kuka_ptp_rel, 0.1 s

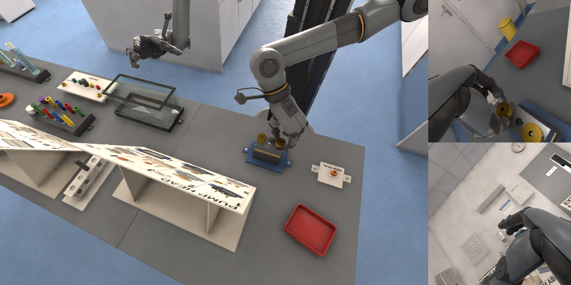R joints 2 48 -52 73 35 71 83, 473 -254 1077, 30 94 16, 84 -34 42, 96, tips 17 -13 122, 29 106 123, 6 107 125, -18 107 121. L joints 5 5 -46 77 -23 -97 124, 431 127 894, -1 0 -100, -22 -97 1, 10, tips 13 -28 123, 25 -66 125, 6 -44 69, -13 -40 61. Torso joints 910. Base. Camera 783 196 1420, -39 -37 -85, -58 81 -8

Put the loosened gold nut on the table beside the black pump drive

R: PTP_REL {A1 -0.08, A2 0.06, A3 0.04, A4 0.19, A5 -0.01, A6 -0.09, A7 -0.09}
L: PTP_REL {A1 -1.35, A2 5.27, A3 -3.20, A4 4.96, A5 -0.22, A6 5.42, A7 -7.01}
L: GRIP(12.0)
L: SET_thumb({thumb_x -0.2, thumb_y 2.1, thumb_z 0.1})
